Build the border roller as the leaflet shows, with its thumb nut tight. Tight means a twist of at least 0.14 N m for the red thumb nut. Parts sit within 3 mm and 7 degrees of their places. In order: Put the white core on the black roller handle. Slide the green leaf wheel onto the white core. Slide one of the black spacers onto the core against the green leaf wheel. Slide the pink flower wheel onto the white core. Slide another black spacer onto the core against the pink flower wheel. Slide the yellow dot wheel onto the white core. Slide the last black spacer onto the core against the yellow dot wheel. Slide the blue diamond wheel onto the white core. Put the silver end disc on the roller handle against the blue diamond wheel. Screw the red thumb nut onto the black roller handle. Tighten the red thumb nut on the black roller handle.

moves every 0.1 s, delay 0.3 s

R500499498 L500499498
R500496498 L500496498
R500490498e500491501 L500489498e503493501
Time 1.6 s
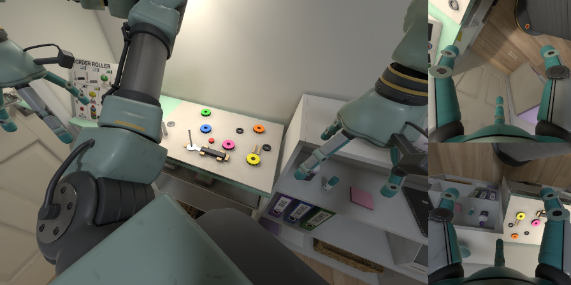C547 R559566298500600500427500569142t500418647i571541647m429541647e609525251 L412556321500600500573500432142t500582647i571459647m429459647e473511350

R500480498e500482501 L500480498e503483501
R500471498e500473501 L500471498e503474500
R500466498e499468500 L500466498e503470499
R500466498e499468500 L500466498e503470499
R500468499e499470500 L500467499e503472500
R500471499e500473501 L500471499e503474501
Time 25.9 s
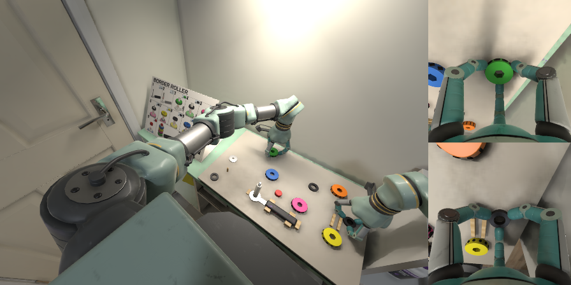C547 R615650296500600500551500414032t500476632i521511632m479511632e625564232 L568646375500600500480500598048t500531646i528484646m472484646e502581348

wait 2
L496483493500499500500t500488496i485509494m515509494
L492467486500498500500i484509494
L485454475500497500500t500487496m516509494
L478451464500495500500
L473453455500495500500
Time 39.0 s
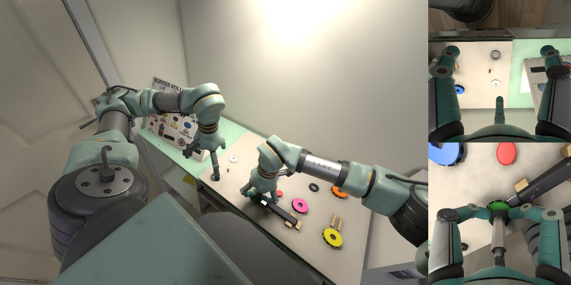C547 R540640319500600500469500405036t500474632i523513632m478513632e591568272 L495617340500600500402500518142t500582647i570459647m429460647e428570353

R537448497500510500500t500488511m489506510e524470484
R551465496500510500500i504503505
R557480496500510500500t500494504
R551492496500508500500t500498501
R540499497500506500500t500500499
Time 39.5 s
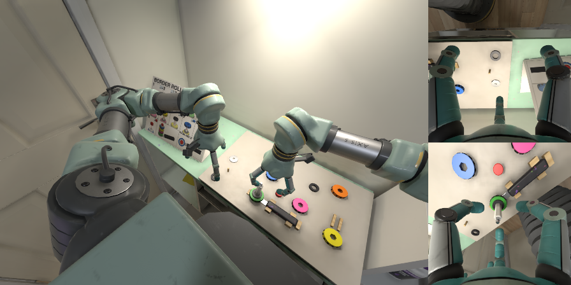C547 R550618319500600500458500409067t500459643i536520644m464521644e599554268 L495617340500600500402500518142t500582647i570459647m429460647e428570353

R524501498t500501499
hold
hold
hold
hold
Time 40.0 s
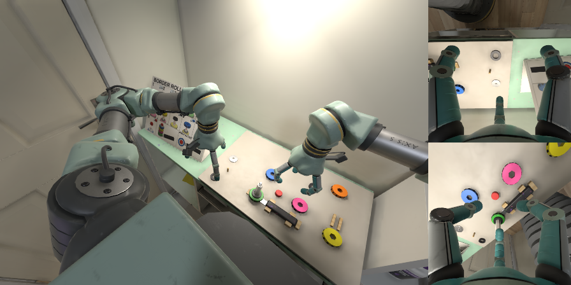C547 R564617319500600500451500413068t500458644i536521644m464521644e606553262 L495617340500600500402500518142t500582647i570459647m429460647e427570353

hold
Rt500498501i502501501m498501501
Rt500488504i510506504m490506504
Rt500478505i519511504m479512505
Rt500469502i528516501m471517501
Rt500472498i525514498
Rt500484498i516509498m486508498
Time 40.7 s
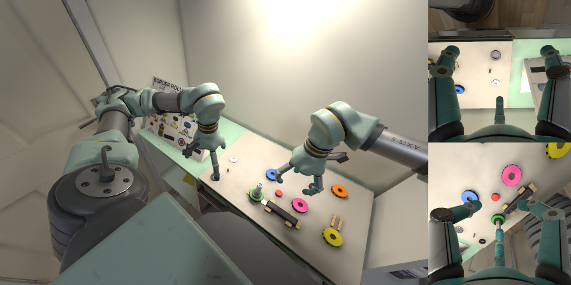C547 R564617318500600500451500413083t500450647i542524647m457525647e606553261 L495617340500600500402500518142t500582647i570459647m429460647e427570353

Rt500493499m494504499
Rt500498499
hold
R506503494500501500500t500512500i493496500m507496500
R518510487500502500500t500513500i489494500m510494500
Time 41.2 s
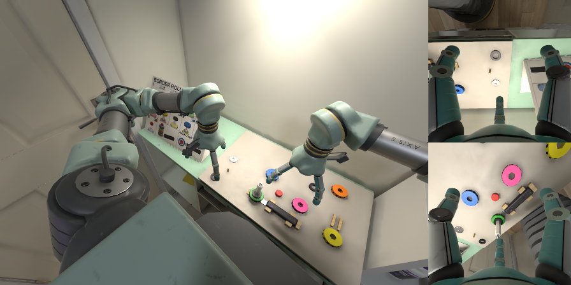C547 R564617318500600500451500413142t500418647i571541647m429541647e606553261 L495617340500600500402500518142t500582647i570459647m429460647e427570353

R529520480500504500500t500511499m509495499
R537530476500505500500t500507499i491495499m508495499
R534535478500505500500t500505500i491495500m509494500
R525536483500504500500t500505501i490495500m510494500
R513531490t500505500i490494500m510494500
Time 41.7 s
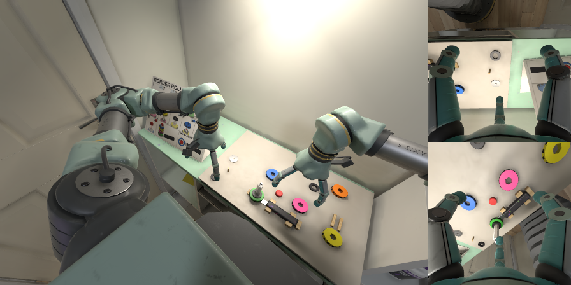C547 R570621315500600500449500414122t500432646i560535647m440535647e612556256 L495617340500600500402500518142t500582647i570459647m429460647e428570353

R505522495t500506500i490494500m510494500
R501513497t500507500i490494500m510494500
Rt500508500i490494500m510494500
R500502498t500509500i496498500m504498500
Rt500509500i496497500m504498500
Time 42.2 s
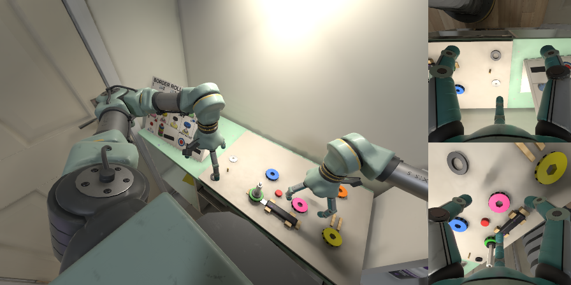C547 R578634310500600500445500416093t500441647i545526647m455526647e615564251 L495617340500600500402500518142t500582647i570459647m429460647e427570353

Rt500508500
Rt500501500i496498500m504498500
Rt500504499i491495498m509495498
R500500499t500501500i498499500m501499500
R499507500t500506499i496498499m504497499
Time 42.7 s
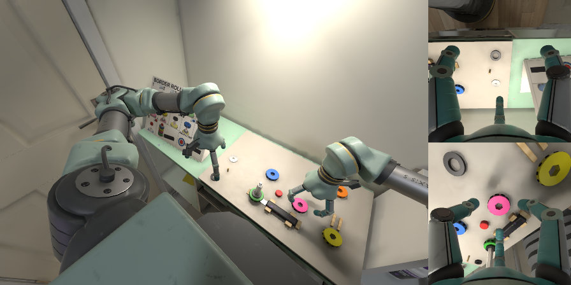C547 R578635310500600500445500416073t500454647i537521647m462522647e615564251 L495617340500600500402500518142t500582647i570459647m429460647e427570353

R499515501t500503501i504502501m496502501
R499522500t500502500
R500524500
R500520499i502501500
R500515499
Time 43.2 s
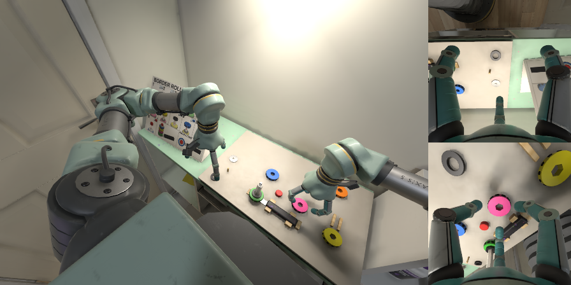C547 R578638311500600500445500416064t500458647i534519646m466519646e614567251 L495617340500600500402500518142t500582647i570459647m429460647e427570353

R500508498
hold
hold
hold
Rt500504500i496498500m504498500
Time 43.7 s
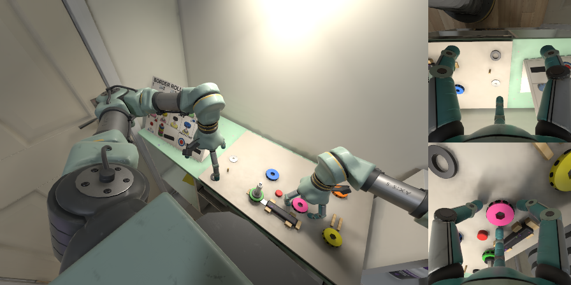C547 R578645311500600500445500416068t500458646i537521647m464521647e613571251 L495617340500600500402500518142t500582647i570459647m429460647e427570353

Rt500505500i495498500m505497500
Ri495498500
Rt500505500i495497500m505497500
Rt500505500i495497500m505497500
Rt500505500i495497500m505497500
Rt500505500i495497500m505497500
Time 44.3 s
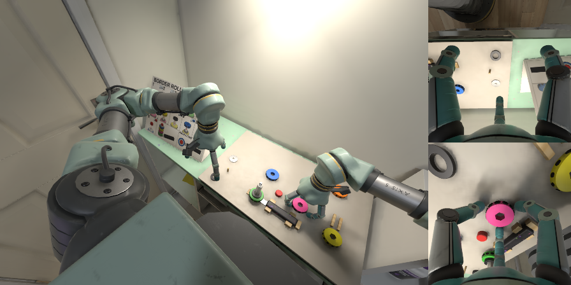C547 R578645311500600500445500416059t500462646i533519647m468519647e613571251 L495617340500600500402500518142t500582647i570459647m429460647e427570353

Rt500505500i499499500m501500500
Rt500503499i495497498m505497498
Rt500507497i488493495m512493495
Rt500512495i482490492m518489492
Rt500513496m518490493
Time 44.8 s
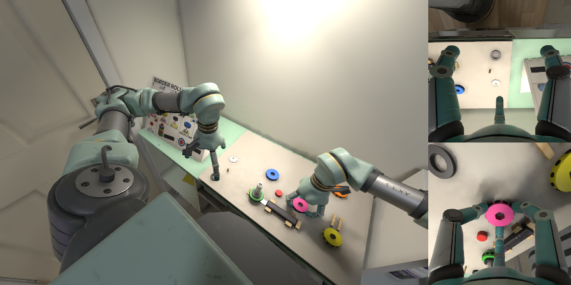C547 R578645311500600500445500416048t500469647i528516647m472516647e613571251 L495617340500600500402500518142t500582647i570459647m429460647e427570353

hold
hold
R495483500500503500500
R488466501500507500500
R476452504500511500500
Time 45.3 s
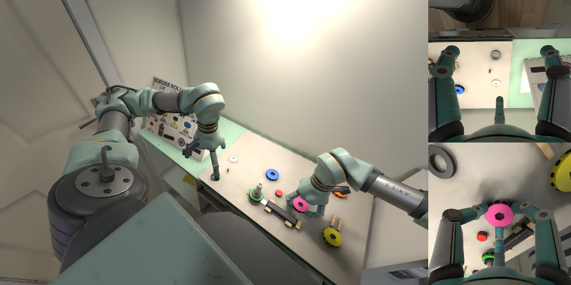C547 R578645311500600500445500416046t500469646i527515646m473515646e613571251 L495617340500600500402500518142t500582647i570459647m429460647e427570353

R464448506500515500500
R453449509500517500500
R448452511500518500500
R444456512500518500500
R442460513500518500500
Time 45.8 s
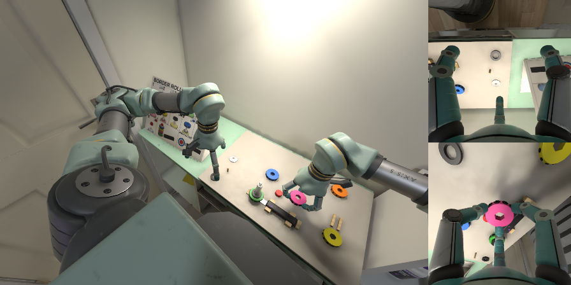C547 R568629313500600500433500426046t500469646i527515646m473515646e610562257 L495617340500600500402500518142t500582647i570459647m429460647e427570353

R444468512500516500500
R449478510500514501500
R463490506500510501500
R477501503
R489508500500503500500
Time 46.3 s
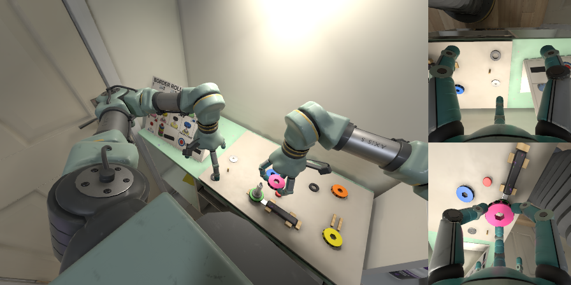C547 R548616318500600500418500442046t500469646i527515646m473515646e599556267 L495617340500600500402500518142t500582647i570459647m429460647e427570353

R496510499
R499507499
hold
hold
R500500498
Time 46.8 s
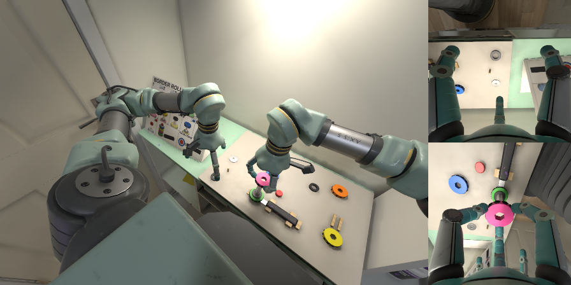C547 R540617319500600500414500448046t500469646i527515646m473515646e592557272 L495617340500600500402500518142t500582647i570459647m429460647e428570353

hold
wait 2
R499506498
R498514498e497515501
R498517498
R499515498
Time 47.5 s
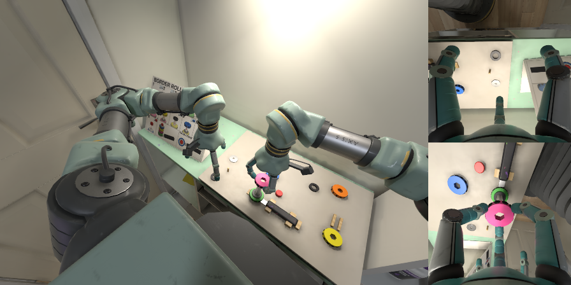C547 R540618319500600500414500448046t500469646i527515646m473515646e592558272 L495617340500600500402500518142t500582647i570459647m429460647e428570353

R500512498
R500510498
R500506499
R500503499
hold
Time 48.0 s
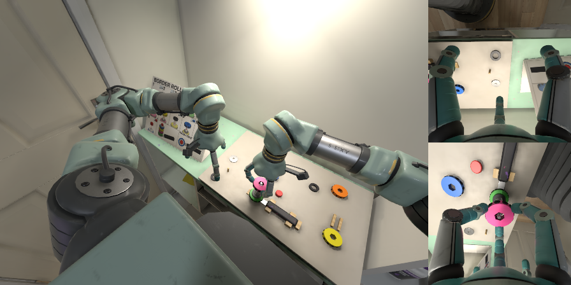C547 R539624319500600500414500448046t500469646i527515646m473515646e592563272 L495617340500600500402500518142t500582647i570459647m429460647e428570353

hold
hold
R500511498
R500522498
R500531498
R500531499
